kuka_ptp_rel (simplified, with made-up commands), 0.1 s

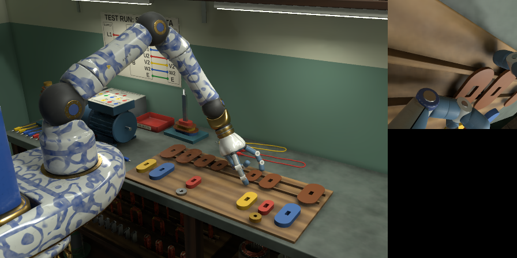R joints 7 58 -15 96 137 -25 -65, 518 -277 11, 0 -50 -86, 0 -86 50, 83, tips 0 28 99, 52 30 147, -52 30 147. Torso joints 587. Base. Camera -528 -857 693, 73 55 -39, 59 -81 -3

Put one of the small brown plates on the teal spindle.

GRIP(54.6)
SET_middle({middle_x 1.3, middle_y 0.2, middle_z 0.0})
